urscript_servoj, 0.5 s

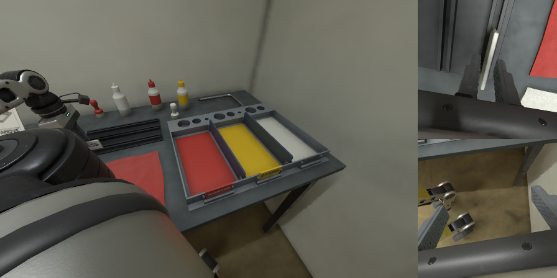R joints 84 66 -56 122 110 -82 -9, 378 -172 1046, 20 51 -84, 93 -36 0, 110. L joints 94 136 -92 96 93 -89 -68, 79 635 881, 9 -5 -99, -47 -88 0, 19. Torso joints 345. Base. Head 42 42. Camera 102 56 1225, 55 50 -67, 67 -74 0
servoj([1.4613, 1.1594, -0.9761, 2.1375, 1.9120, -1.4361, -0.1640]) # right
rq_move(0) # right
servoj([1.6458, 2.3680, -1.6035, 1.6678, 1.6178, -1.5557, -1.1942]) # left
rq_move(211) # left
set_torso([0.345])
set_base([0.000, 0.000, 0.0000])
set_head([0.7328, 0.7326])

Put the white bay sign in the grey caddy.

servoj([1.6501, 2.3719, -1.6211, 1.6714, 1.6131, -1.5424, -1.1902]) # left
rq_move(232) # left
set_base([0.000, 0.000, 0.0001])
